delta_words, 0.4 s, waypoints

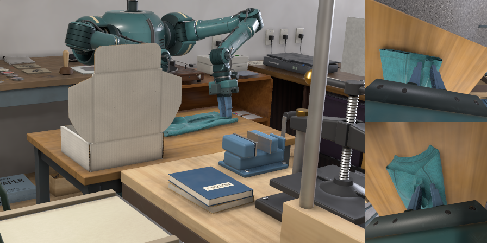R -37 527 1924, 15 97 -19, -60 24 76, 22. L 177 534 2032, 14 97 -19, 60 -24 -76, 22. Base. Camera 561, 1 27 96, 100 -4 0

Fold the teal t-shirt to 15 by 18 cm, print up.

R left 16 up 1 away 19 tipaway 7 tipleft 6 open 4 L left 14 up 2 away 19 tipaway 7 tipleft 6 open 4 B500500500
